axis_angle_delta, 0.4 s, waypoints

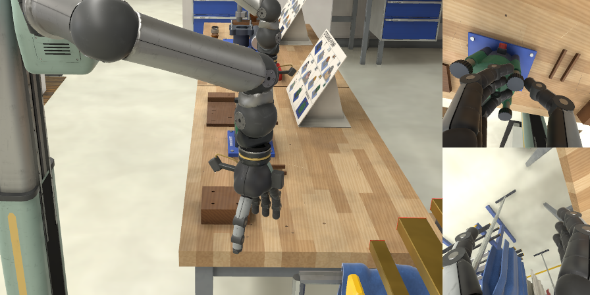R 477 -413 191, 1 3 -100, 43 90 3, 122, tips 0 -71 144, 23 69 147, 0 69 147, -23 69 147. L 550 365 149, 0 0 -100, 20 -98 0, 26, tips 0 21 145, 23 -12 145, 0 -23 147, -23 -12 144. Base. Camera 416 -1407 806, 0 91 -41, 100 1 1

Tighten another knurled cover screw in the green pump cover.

right position: 0.0 0.0 0.0; gripper: 12.2; thumb: 0.0 0.0 0.0; index: 0.0 0.1 0.0; middle: 0.0 0.0 0.0; ring: 0.0 0.0 0.0
left position: 0.0 0.1 -0.1; rotation: 0.00 -0.01 1.00 51.0; gripper: 3.9; thumb: 0.0 0.8 0.0; index: 0.0 -1.1 0.2; middle: 0.0 -0.5 0.0; ring: 0.0 -1.3 0.2
base: 0.0 0.0 0.0
